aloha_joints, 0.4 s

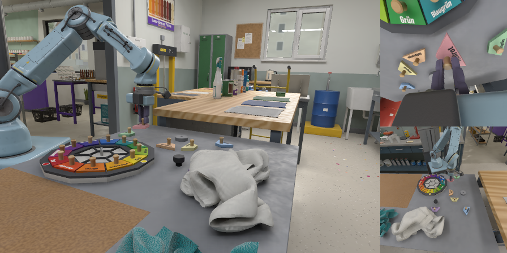R joints -37 40 -54 102 19 70 75, 559 11 91, -1 0 -100, -82 58 1, 14. Torso joints 439. Base. Camera 734 -825 268, -2 97 -23, 100 3 3
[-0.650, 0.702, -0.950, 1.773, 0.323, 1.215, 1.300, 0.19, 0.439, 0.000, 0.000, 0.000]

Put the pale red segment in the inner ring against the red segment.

[-0.525, 0.591, -0.886, 1.862, 0.186, 1.180, 0.975, 0.14, 0.439, 0.000, 0.000, 0.000]
